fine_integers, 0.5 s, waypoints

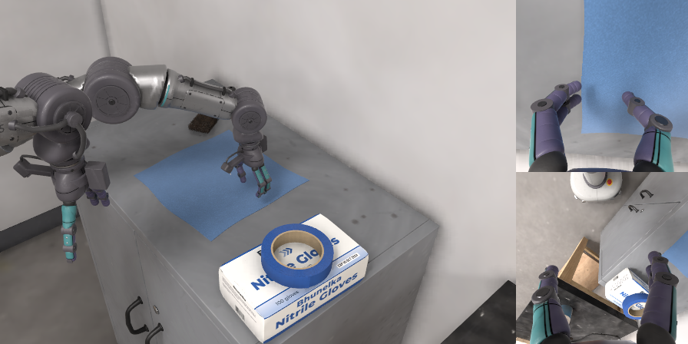R 275 28 218, 0 0 -100, 0 100 0, 83, tips 0 -50 96, 8 49 97, -8 49 97. L 451 336 46, 5 5 -100, -76 65 0, 40, tips 0 26 96, 8 -25 97, -8 -25 97. Camera 533 -398 662, -8 78 -62, 99 10 1
27451,2777,21833,-11,31400,3,8320,0,-4983,9610,760,4899,9687,-760,4899,9687,45060,33639,4605,-12864,27969,427,3955,0,2565,9616,760,-2503,9706,-760,-2537,9719

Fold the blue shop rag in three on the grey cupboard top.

27445,2760,21832,-11,31398,4,8320,0,-4982,9610,760,4898,9687,-760,4898,9687,44993,33524,1263,-12747,28050,395,4019,0,2574,9611,760,-2481,9702,-760,-2563,9721
